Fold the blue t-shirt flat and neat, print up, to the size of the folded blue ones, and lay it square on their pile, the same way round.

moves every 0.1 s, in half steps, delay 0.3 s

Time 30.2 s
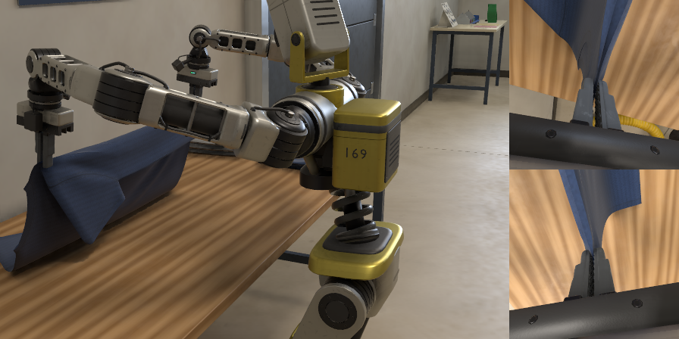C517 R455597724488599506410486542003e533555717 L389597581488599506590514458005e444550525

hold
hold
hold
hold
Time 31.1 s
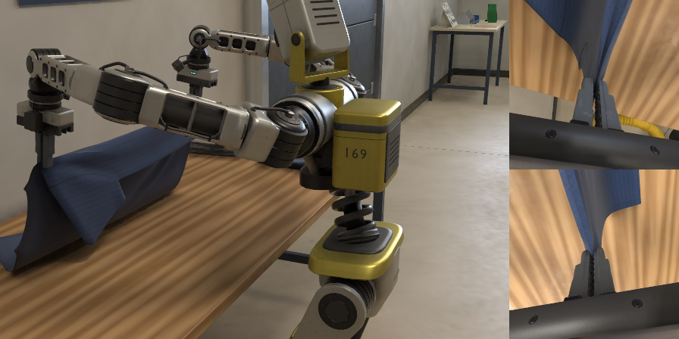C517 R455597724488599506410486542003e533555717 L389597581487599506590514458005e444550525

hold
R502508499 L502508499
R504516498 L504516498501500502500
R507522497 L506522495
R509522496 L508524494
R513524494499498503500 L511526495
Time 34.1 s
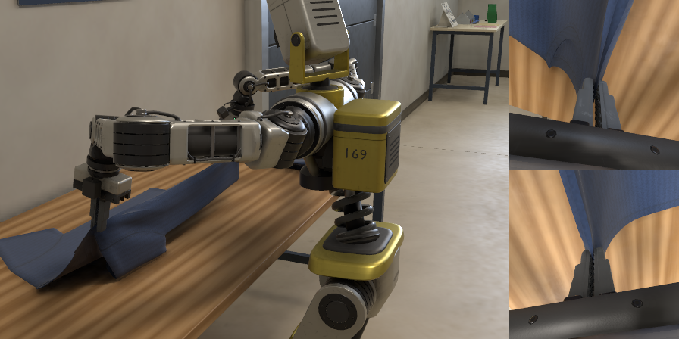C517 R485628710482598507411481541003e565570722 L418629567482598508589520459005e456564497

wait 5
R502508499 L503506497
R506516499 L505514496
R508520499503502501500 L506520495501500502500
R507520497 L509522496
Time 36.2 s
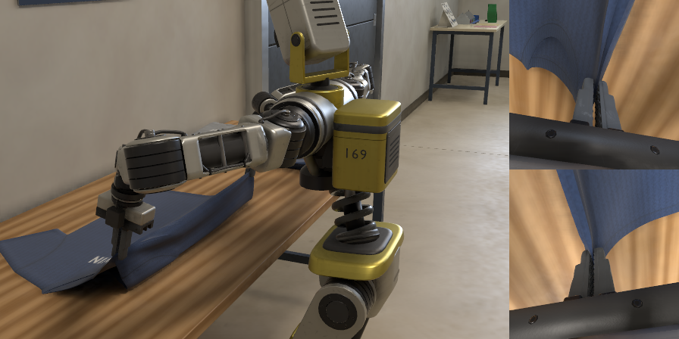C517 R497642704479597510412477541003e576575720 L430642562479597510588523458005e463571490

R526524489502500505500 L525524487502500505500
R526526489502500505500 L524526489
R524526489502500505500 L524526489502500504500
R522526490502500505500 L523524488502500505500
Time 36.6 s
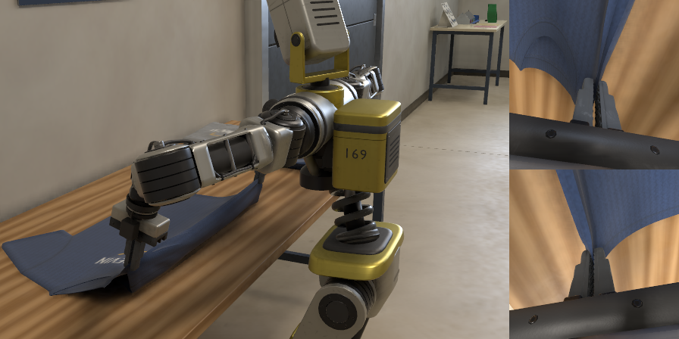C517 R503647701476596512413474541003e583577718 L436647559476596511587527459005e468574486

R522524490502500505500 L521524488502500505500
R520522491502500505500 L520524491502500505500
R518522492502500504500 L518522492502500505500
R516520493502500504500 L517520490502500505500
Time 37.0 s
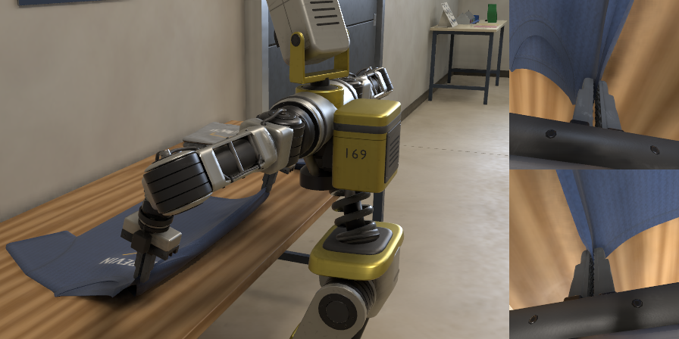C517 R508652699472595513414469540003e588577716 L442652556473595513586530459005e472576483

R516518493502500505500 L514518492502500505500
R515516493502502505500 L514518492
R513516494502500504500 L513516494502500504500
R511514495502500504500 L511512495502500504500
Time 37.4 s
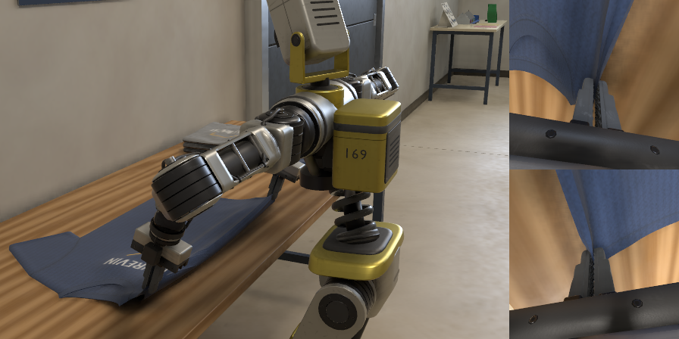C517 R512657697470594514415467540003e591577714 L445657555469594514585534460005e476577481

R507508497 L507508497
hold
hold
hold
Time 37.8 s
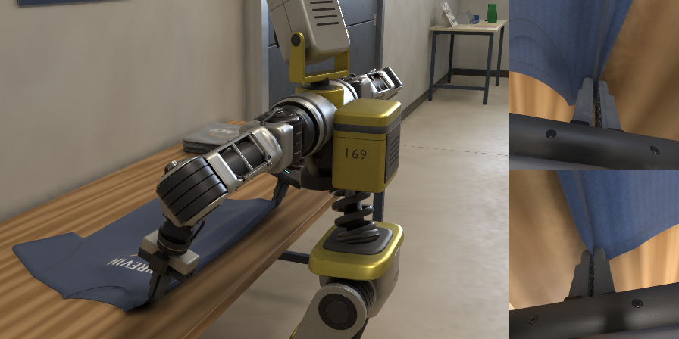C517 R515661696466593516416463540003e593577713 L448661553466593516584537460005e477578480

hold
R500500500500500500517 L500500500500500500515
hold
hold
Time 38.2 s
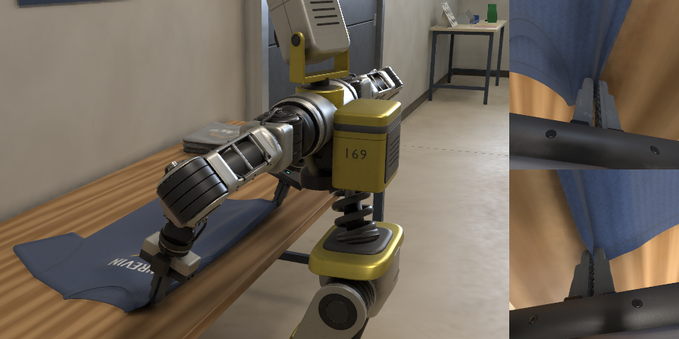C517 R515661696466593516416462540003e593577713 L449661553466593516584537460005e477578480

hold
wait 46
R500500500500500500515 L500500500500500500515
hold
hold
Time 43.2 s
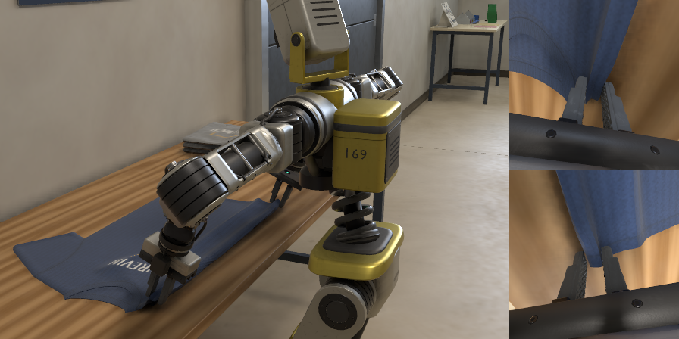C517 R515661696466593516416462540020e593577713 L449661553466593516584537460020e477578480

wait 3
R502494499498500496505 L502494499499500498505
R505490498498500495500 L504488500498500496500
R505486498498500495500 L504486500498498495500
R504486498497500493500 L504486498497500493500
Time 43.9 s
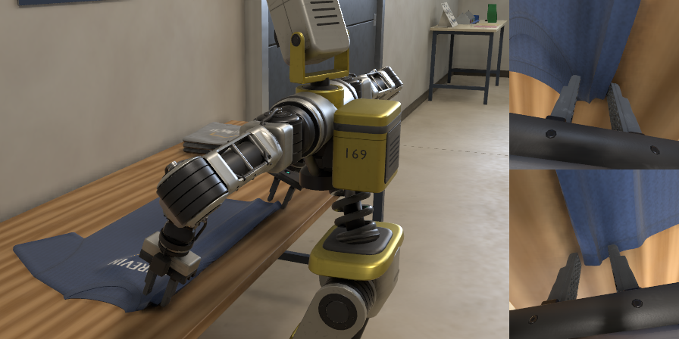C517 R515661696466593516416462540035e593577713 L449661553466593516584537460035e477578480

L502492499
Re495496504
R500500500
hold
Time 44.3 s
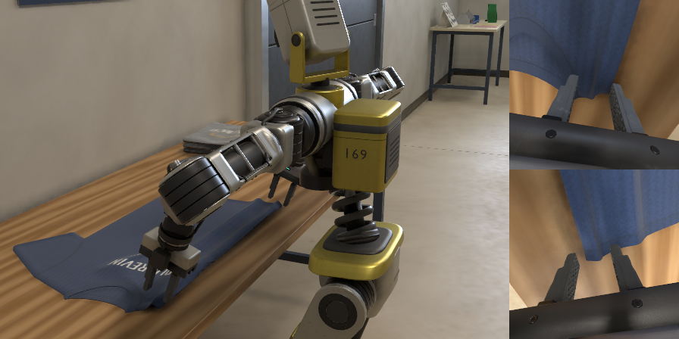C517 R516659695470594515415466540040e594577712 L450659553469594514585534460040e478578480

hold
R499494498498500496505 L500494500498498496505
R497488499497500493500 L498488501497498493500
R495486498496498491500 L496486502496500491500
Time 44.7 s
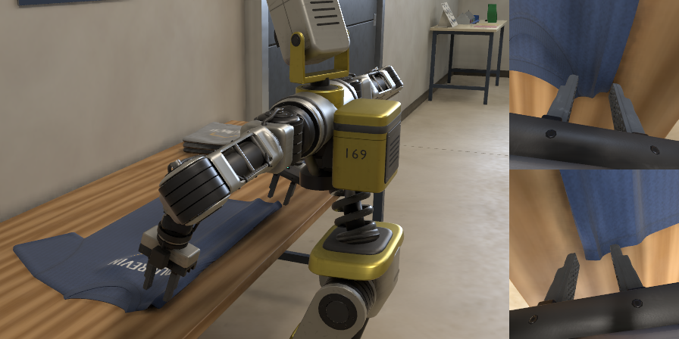C517 R516658695471595514414468541040e593576713 L450658553471595514585533459040e478578480

R497486497495498489500 L498486501495500489500
R495482498495500489500 L498482501494500487500
R494480501495500489515 L495480502494500487515
R490476502494500487500 L491478504494500487500
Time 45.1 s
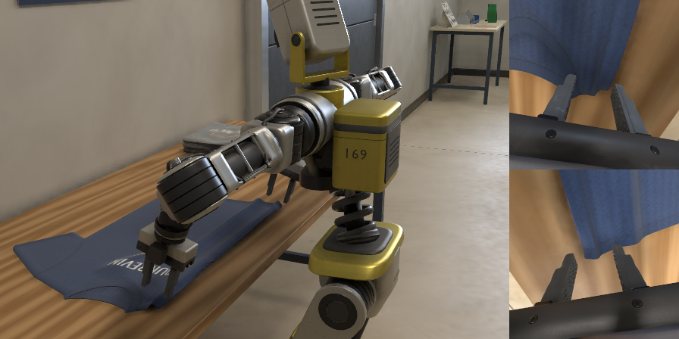C517 R516656695475596512413472541045e592577714 L449656553475596512587528460045e477577480

R486474504495500489500 L487474506493500490500
R478472510495500489500 L478470510494500492500e474494516
R470472516496500491500 L469472514496500491500e467496519
R461478520496500491500 L461478520496500491500e461494526
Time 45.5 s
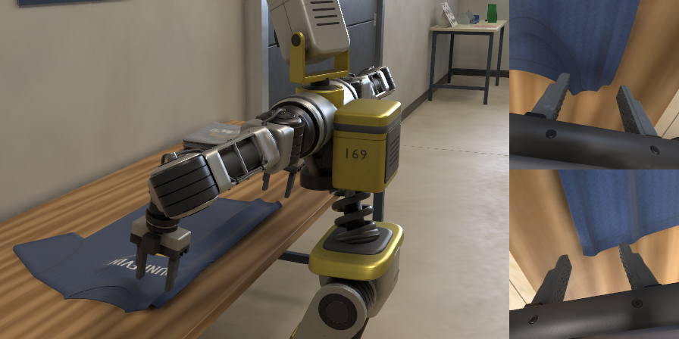C517 R515652695484598508411482541060e588577716 L448652553484598508589518459060e474576482

R454486521497500493500 L455486522496500491500
R445494525498500495500 L446494526497500493500
R436496529498500495500 L439496530498500496500
R432498533498500495500e427488513 L431498531498500496500
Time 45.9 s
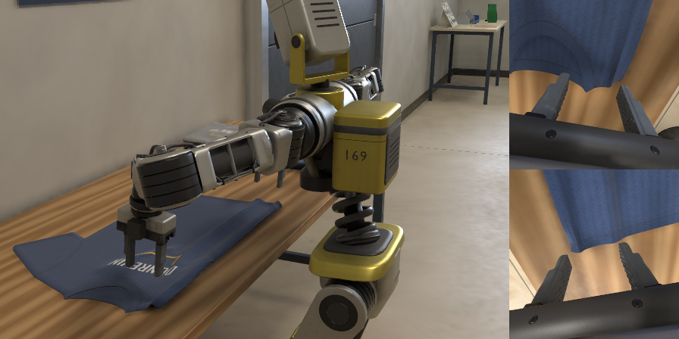C517 R508646698491599504410490542060e580577719 L442646556491599504590510458060e467575487

R428500535498500496500 L425500534498500496500e454496549
R425500534498500496500 L426500535498500496500e455502555
R427500533498500496500 L430500534498500496500e459502556
R433500532499500498500 L433500530499500498500e465498553
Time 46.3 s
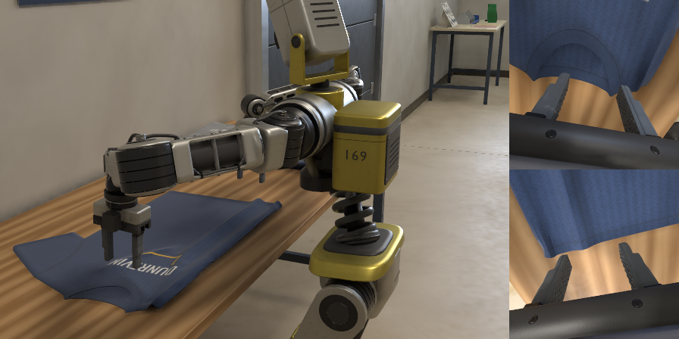C517 R495645704496600502409495542060e565575722 L429645562495600502591505458060e456572496

R442504528499500498500 L440504527499500498500
R445510525 L445510525
R449516523 L449516523500500500500
R453520523 L453520521500500500500
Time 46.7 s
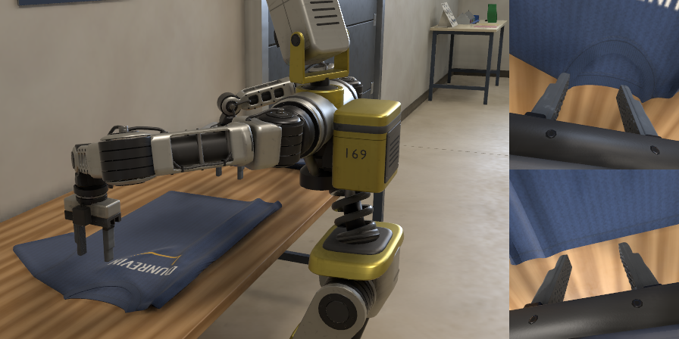C517 R480645711499600501409498542060e550575723 L413645570498600501591502458060e448572508

R455522522500500500500 L457522522
R458524519 L461524520500500500500
R462524517 L462526517
R467526515 L467526515
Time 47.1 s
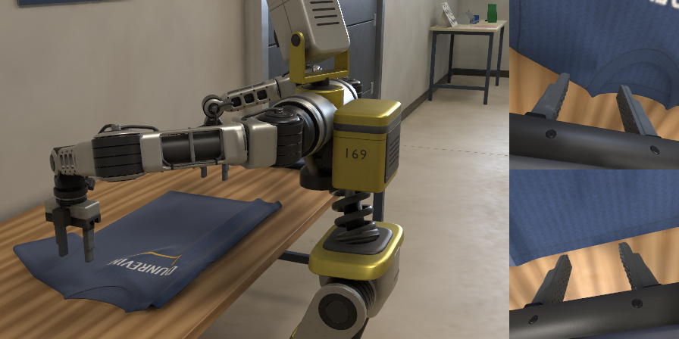C517 R468648716499600500409499542060e539576721 L402648575500600500591500458060e442574518

R471524513500500500500 L471524513500500500500
R474522511 L474520511
R478518510 L478518510
R488510508 L487512506
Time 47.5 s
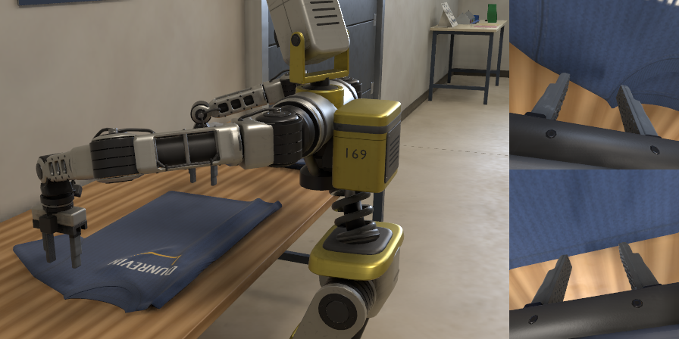C517 R460653720500600500409500542060e530579718 L394654579500600500591500458060e439578527

hold
hold
hold
R500508500 L500506500
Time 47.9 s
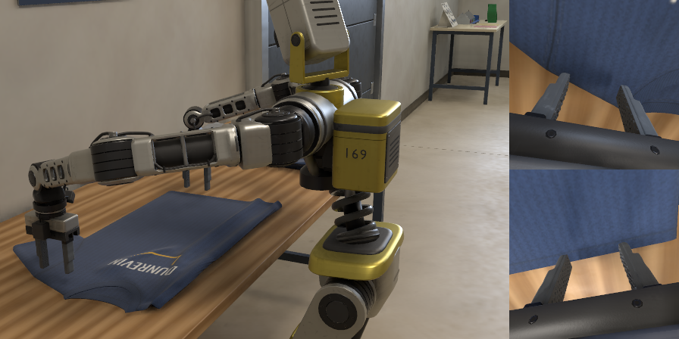C517 R456657722500600500409500542060e525582716 L389657581500600500591500458060e438581532

R500516500 L501514502
R500520500 L501520502
R500522500 L501522502
R502522499 L501520502
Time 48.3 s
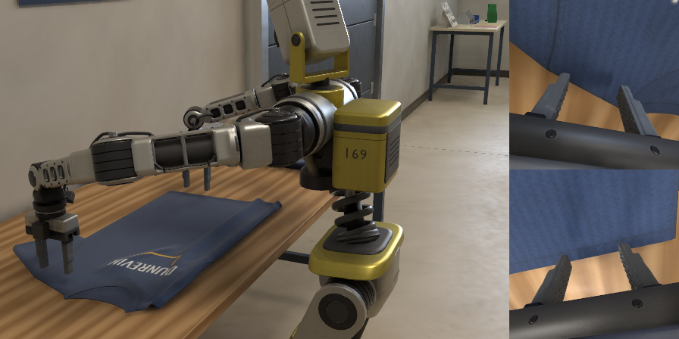C517 R456658722500600500409500542060e525582716 L389658581500600500591500458060e438581532

R502518499 L500516500
R500510500 L500510500
hold
hold
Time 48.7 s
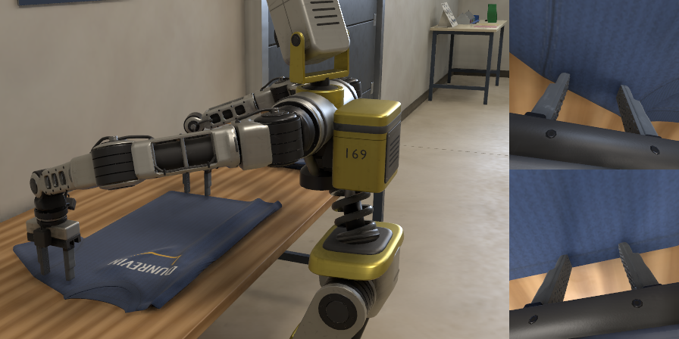C517 R456662722500600500409500542060e524584715 L390662581500600500591500458060e438583534

hold
L500500500
R500504500 L500504500
R500508500
R500508500 L500504500
R500508500 L500504500
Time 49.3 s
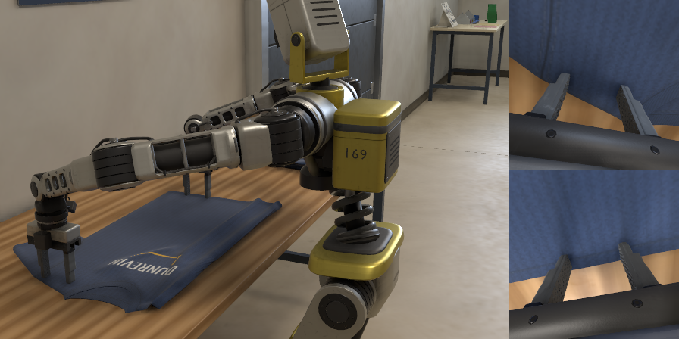C517 R456664722500600500409500542060e524585715 L390663581500600500591500458060e438584534

hold
L500504500
L500506500
hold
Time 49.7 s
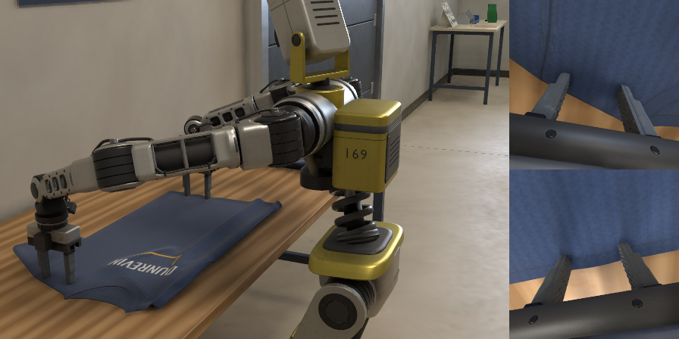C517 R456664722500600500409500542060e523585715 L390664581500600500591500458060e438584534

hold
L500506500
hold
R500508500
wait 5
R502508499500500500490 L502506499500500500492
R504508498500500500490 L504506498
R505508498500500500497 L504506498498500501496
R507508497 L505504498
R508508499499500498494 L505506498500500500493
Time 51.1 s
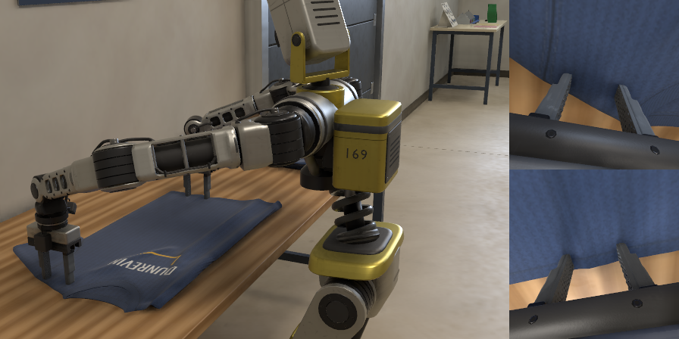C517 R456664722500600500409500542050e523585715 L390664581500600500591500458052e438584534

R508510499 L506506495
R508510499500500500495 L506506495500500500496
R509510496 L506506495
R510510498499500498494 L505508496499500498494
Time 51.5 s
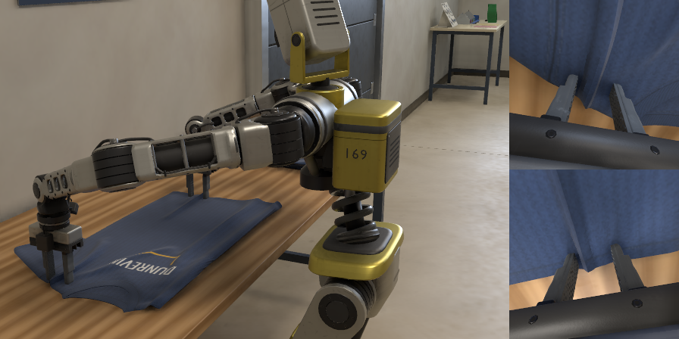C517 R457664722500600500409500542042e524585716 L391664581500600500591500458041e438584533

R510510498 L505508496
R508510499501500497495 L505508496500500500494
R510510498 L506508495
R510510498500500500494 L506508495497500499495
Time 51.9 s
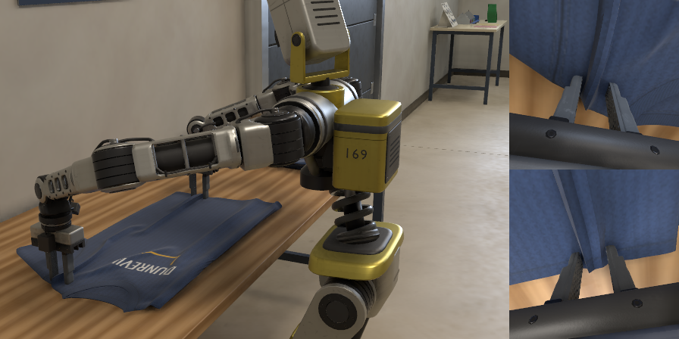C517 R458664721499600500409499542030e526585716 L392664580500600500591500458031e439584532

R510510498 L508508494497500499500
R508510499499500498495 L506508495500500500495
R510510498 L506508495
R510510498499500498495 L506508495499500498495
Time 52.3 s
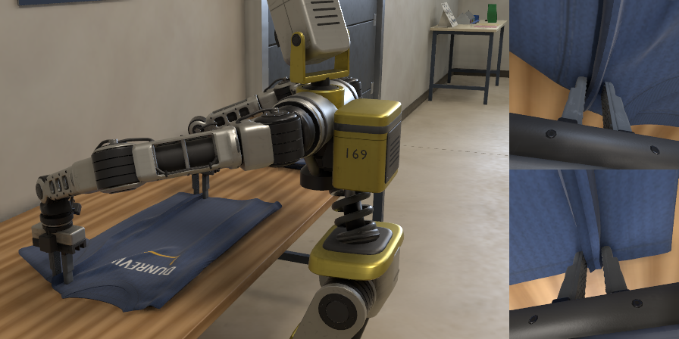C517 R459664721499600501409499542020e527584717 L393664580500600500591500458020e439584531

R510510498 L508508494
R509510496499500498496 L508508494497500499497
R509510496 L508508494
R508510499
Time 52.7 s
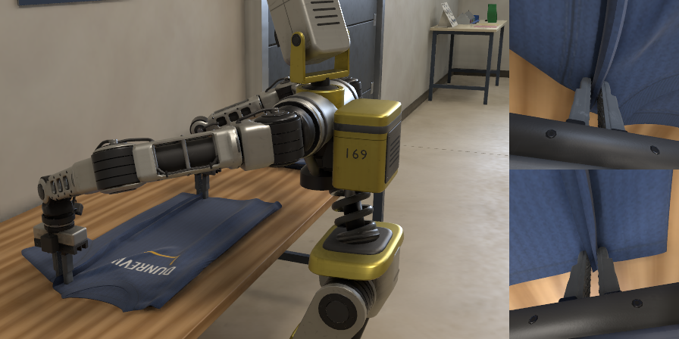C517 R460664720499600500409499542010e528584717 L394664579500600501591501458010e439583529

hold
R506512499
hold
hold
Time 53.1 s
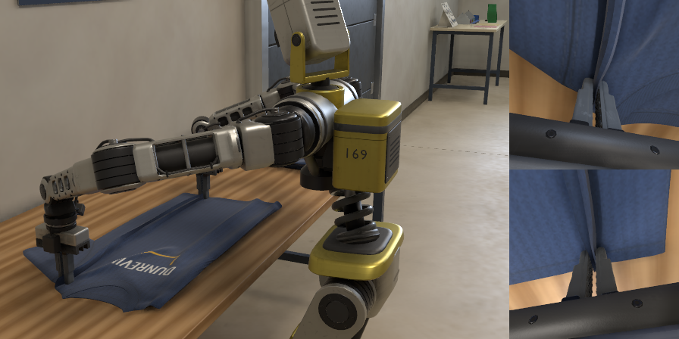C517 R461664720499600500409499542006e529584718 L395664579499600500591501458006e439583529

hold
L503510497
hold
hold
hold
hold
L503508497
hold
hold
L503510497
R506510499
hold
R504512500 L503508497
hold
hold
L503510497
hold
R504510500
hold
R504512500 L503508497
hold
hold
hold
hold
hold
L503510497
hold
hold
hold
L503508497
hold
hold
L503510497
R504510500
hold
R504512500 L503508497
hold
hold
hold
hold
hold
R504510500
hold
R504512500
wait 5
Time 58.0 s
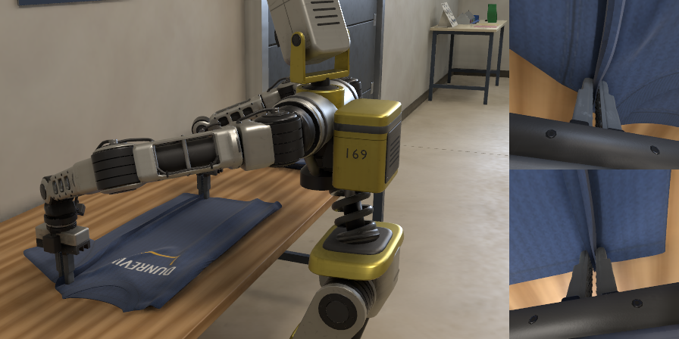C517 R461664720499600500409499542006e529584718 L395664579499600500591501458006e439583528

R508502499 L506500495
R513494499 L509492491
R514484498 L509482491
R514476496 L509476491
R514474496501500497500 L509474491
R514474496 L511474491
R516472493499500498500 L516472491499500498500
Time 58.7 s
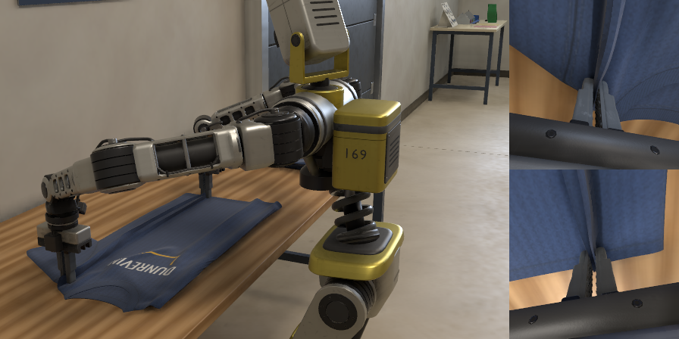C517 R463663719500600500409500542006e531583719 L396663578500600499591500458005e440582526

R518470492 L518470492
R519470494 L517468490499500498500
R520468491499500498500 L517468490
R522466490 L522468490499500498500
